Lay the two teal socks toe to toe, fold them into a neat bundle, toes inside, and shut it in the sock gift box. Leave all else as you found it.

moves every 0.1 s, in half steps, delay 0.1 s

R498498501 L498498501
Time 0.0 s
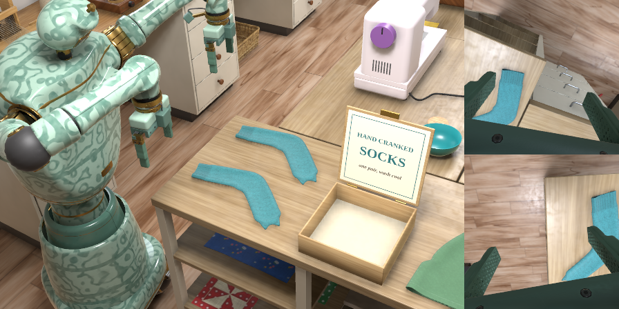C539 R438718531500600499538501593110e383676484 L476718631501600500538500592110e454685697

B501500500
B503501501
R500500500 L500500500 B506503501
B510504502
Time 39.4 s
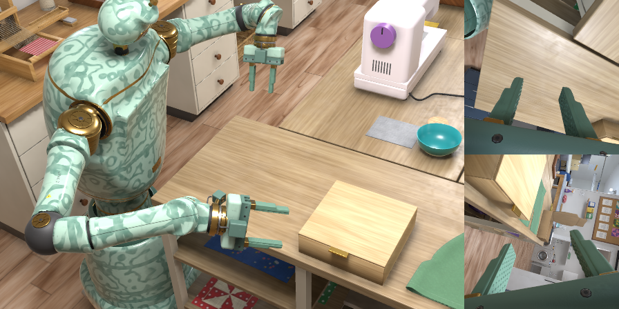C539 R512731474597524501522409536070e386719466 L503737616487590459595500469046e493719702

hold
hold
hold
hold
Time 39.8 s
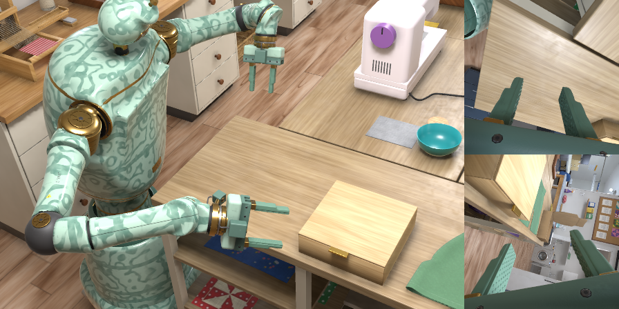C539 R512731474597524501522409536070e386719466 L503737616487590459595499469046e493719702

hold
hold
hold
hold
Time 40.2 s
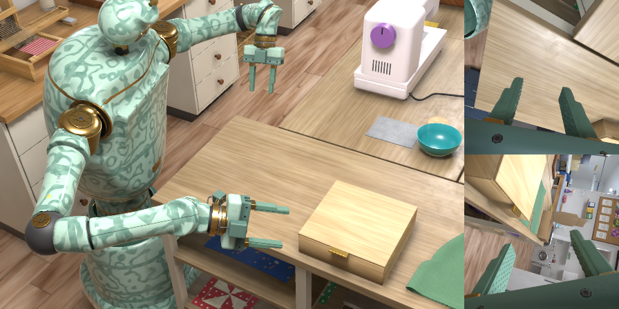C539 R512731474597524501522409536070e386719466 L503737616487590459595499469046e493719702

done
